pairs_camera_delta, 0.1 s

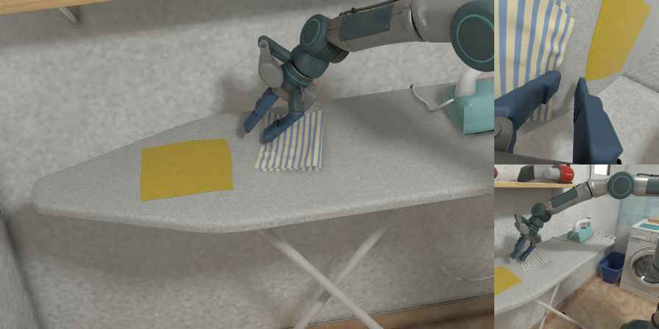R 11 -79 1524, -55 62 56, -83 -48 -28, 28. Camera 1749, -7 -81 -58

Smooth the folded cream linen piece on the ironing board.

position x=-1 y=-3 z=-11 rotation rx=-0.4 ry=+2.2 rz=-2.2 grip=+8
